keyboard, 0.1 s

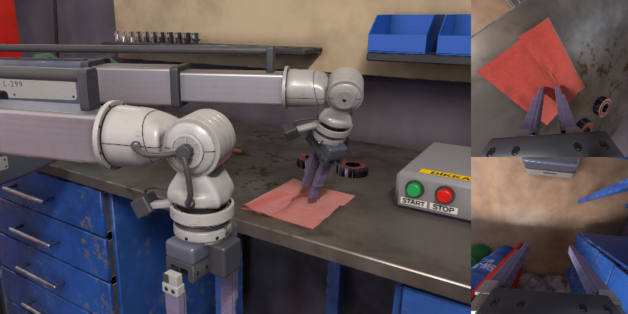R -38 367 472, 0 100 0, 58 0 81, 80. L 150 344 903, -16 90 40, -33 -43 84, 22. Camera 1279, 0 29 96, 100 1 0

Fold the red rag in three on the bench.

L> d3 s1
